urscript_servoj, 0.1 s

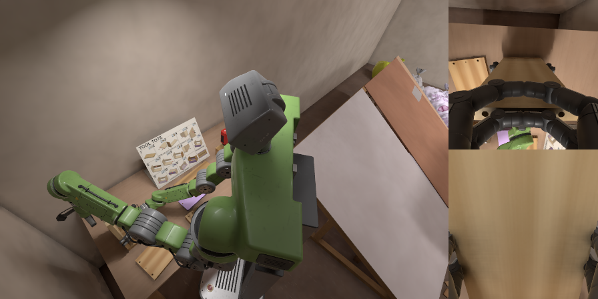R joints -14 20 2 41 128 -58 -19, 613 114 120, 52 85 -3, 85 -52 0, 126, tips 18 -76 144, 18 76 144, -18 76 145, -18 -76 144. L joints -7 27 57 28 60 -147 -144, 620 127 299, 1 -1 -100, 86 -52 1, 0, tips 18 5 129, 18 -4 130, -18 -5 129, -18 5 129. Torso joints 808. Base. Camera 42 391 1158, 13 -67 -74, -97 -23 3
servoj([-0.2382, 0.3546, 0.0427, 0.7126, 2.2313, -1.0155, -0.3259]) # right
rq_move(0) # right
set_thumb([0.018, -0.076, 0.144]) # right
set_index([0.018, 0.076, 0.144]) # right
set_middle([-0.018, 0.076, 0.145]) # right
set_ring([-0.018, -0.076, 0.144]) # right
servoj([-0.1247, 0.4750, 1.0031, 0.4924, 1.0515, -2.5724, -2.5138]) # left
rq_move(255) # left
set_thumb([0.018, 0.005, 0.129]) # left
set_index([0.018, -0.004, 0.130]) # left
set_middle([-0.018, -0.005, 0.129]) # left
set_ring([-0.018, 0.005, 0.129]) # left
set_torso([0.808])
set_base([0.000, 0.000, 0.0000])

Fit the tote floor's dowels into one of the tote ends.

servoj([-0.2382, 0.3538, 0.0429, 0.7130, 2.2285, -1.0124, -0.3291]) # right
rq_move(10) # right
set_thumb([0.018, -0.054, 0.150]) # right
set_index([0.018, 0.048, 0.151]) # right
set_middle([-0.018, 0.031, 0.152]) # right
set_ring([-0.018, -0.038, 0.152]) # right
servoj([-0.1251, 0.4668, 0.9298, 0.5374, 0.9997, -2.5178, -2.5576]) # left
set_thumb([0.018, -0.014, 0.113]) # left
set_index([0.018, 0.025, 0.103]) # left
set_middle([-0.018, 0.026, 0.101]) # left
set_ring([-0.018, -0.025, 0.102]) # left
set_torso([0.807])
set_base([0.000, 0.000, -0.0001])
